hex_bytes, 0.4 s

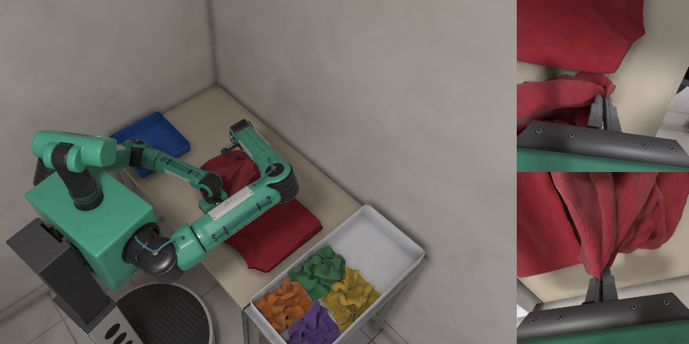R -24 1343 1108, 19 97 14, -60 0 80, 3. L -180 1489 939, 0 100 0, -77 0 -64, 4. Base. Camera 1543, 0 79 61, 100 0 0

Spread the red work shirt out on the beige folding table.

7EC7EC6DA8318BD9D2FFF6008054CD81E7F47FEFF9800800800
